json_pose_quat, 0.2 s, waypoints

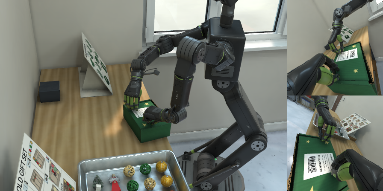R 427 245 893, -6 11 -99, 13 99 10, 2, tips 16 39 123, 21 57 125, 3 55 125, -13 58 122, -28 60 110. L 336 360 896, 25 -31 -92, -80 46 -38, 4, tips 15 -37 124, 23 -56 125, 6 -56 125, -10 -40 66, -22 -39 60. Base. Camera 188 1630 1791, 12 -85 -51, -99 -16 2
{"right": {"position": [0.427, 0.245, 0.893], "rotation": [0.033, -0.065, -0.996, -0.054], "gripper": 0.002, "thumb": [0.016, 0.039, 0.123], "index": [0.021, 0.057, 0.125], "middle": [0.003, 0.055, 0.125], "ring": [-0.013, 0.058, 0.122], "little": [-0.028, 0.060, 0.110]}, "left": {"position": [0.336, 0.360, 0.896], "rotation": [0.037, -0.478, 0.854, -0.200], "gripper": 0.004, "thumb": [0.015, -0.037, 0.124], "index": [0.023, -0.056, 0.125], "middle": [0.006, -0.056, 0.125], "ring": [-0.010, -0.040, 0.066], "little": [-0.022, -0.039, 0.060]}, "base": [0.000, 0.000, 0.000]}

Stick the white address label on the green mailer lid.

{"right": {"position": [0.419, 0.239, 0.884], "rotation": [0.036, -0.067, -0.996, -0.046], "gripper": 0.007, "thumb": [0.015, 0.035, 0.125], "index": [0.021, 0.058, 0.125], "middle": [0.004, 0.055, 0.126]}, "left": {"position": [0.336, 0.360, 0.891], "rotation": [0.036, -0.479, 0.854, -0.198], "gripper": 0.012, "thumb": [0.013, -0.029, 0.126], "little": [-0.021, -0.039, 0.060]}}
